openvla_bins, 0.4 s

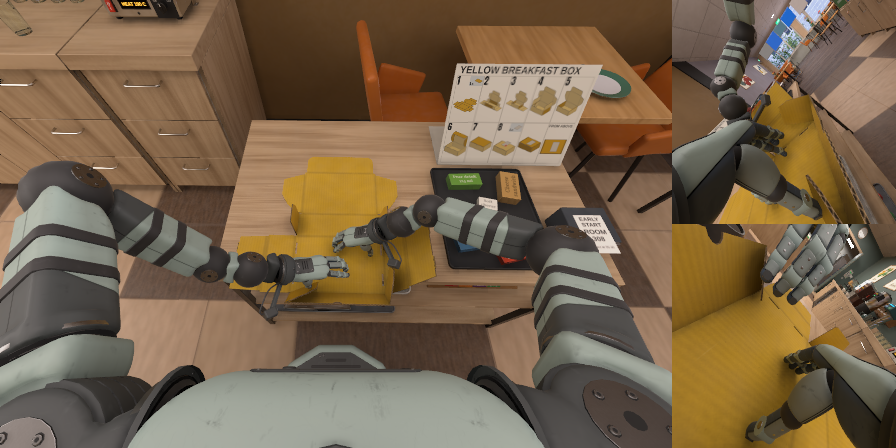R 48 77 779, -3 49 87, -99 -15 5, 81, tips 13 -10 103, 18 89 104, 3 90 105, -10 90 102. L -22 136 676, 33 40 86, -91 36 18, 81, tips 12 10 103, 18 -89 104, 3 -89 105, -11 -90 102. Base. Head 0 60. Camera 1466, 0 -50 -87

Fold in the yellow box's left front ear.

128 128 128 128 128 128 227 128 128 128 128 128 128 128 128 128 128 128 128 120 118 126 128 128 128 254 129 128 128 128 128 128 128 128 128 128 128 128 128 128 128 128 128
